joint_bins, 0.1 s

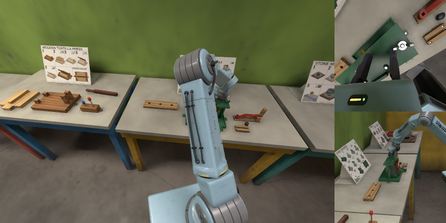R joints -8 42 -54 104 -118 -37 -15, 553 -296 166, 27 -32 -91, -74 -67 1, 43. Torso joints 505. Base. Camera 19 167 695, 69 -16 -71, -22 -97 0

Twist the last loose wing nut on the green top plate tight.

132 130 129 122 128 125 130 151 128 128 128 128
